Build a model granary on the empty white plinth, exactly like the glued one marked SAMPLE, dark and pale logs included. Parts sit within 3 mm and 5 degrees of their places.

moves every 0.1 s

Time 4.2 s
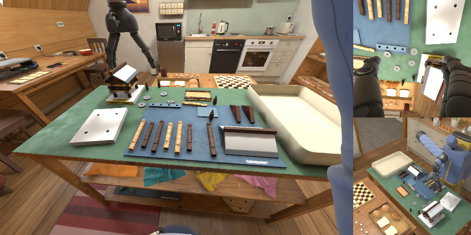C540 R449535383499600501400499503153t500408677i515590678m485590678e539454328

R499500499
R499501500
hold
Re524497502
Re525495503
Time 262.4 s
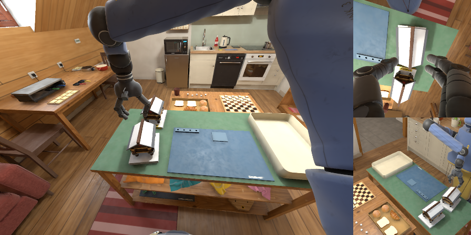C540 R444589365496600502401496490070t500453677i515545678m485545678e545478348

hold
hold
hold
hold
hold
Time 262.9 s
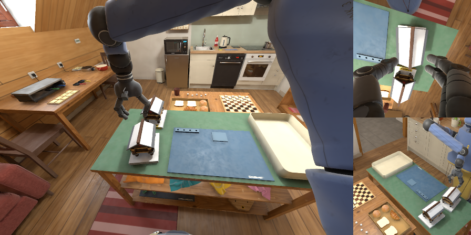C540 R444589365496600502401496490070t500453677i515545678m485545678e546478348

done
